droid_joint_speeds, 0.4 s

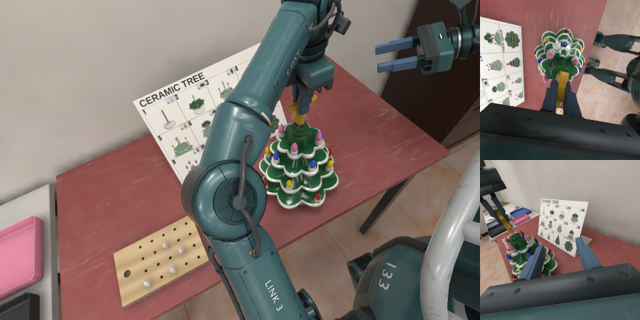R joints 113 82 -90 111 -46 41 -32, 484 -246 1112, 59 76 -26, 79 -61 0, 56. L joints 135 3 -104 59 -47 105 -36, 447 -1 1129, 0 1 -100, -100 4 0, 12. Torso joints 259. Base. Camera 128 231 1518, 56 -13 -82, -43 -89 -15

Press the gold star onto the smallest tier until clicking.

[0.00, 0.00, 0.00, 0.00, 0.00, 0.00, 0.00, 0.49, 0.01, 0.01, -0.07, 0.06, 0.04, -0.07, 0.00, 1.00, 0.000, 0.000, 0.000, 0.000]
